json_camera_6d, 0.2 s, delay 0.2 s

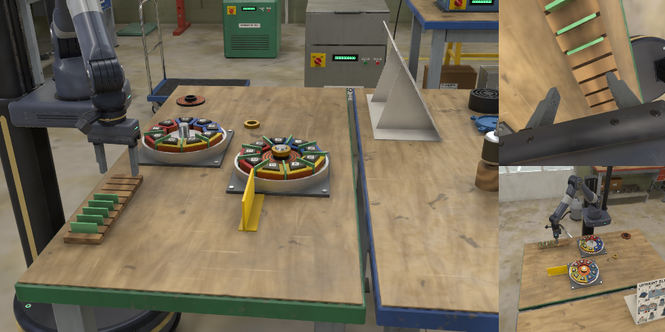R -306 7 1298, 3 90 42, -97 -7 23, 70. Base. Camera 641, -3 -90 -43
{"arm": {"position": [-0.306, 0.007, 1.298], "rotation": [-0.238, 0.419, -0.876, -0.971, -0.074, 0.228], "gripper": 0.070}, "base": [0.000, 0.000, 0.000]}

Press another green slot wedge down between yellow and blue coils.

{"arm": {"position": [-0.336, 0.033, 1.264], "rotation": [-0.139, 0.425, -0.895, -0.990, -0.032, 0.139], "gripper": 0.070}, "base": [0.000, 0.000, 0.000]}
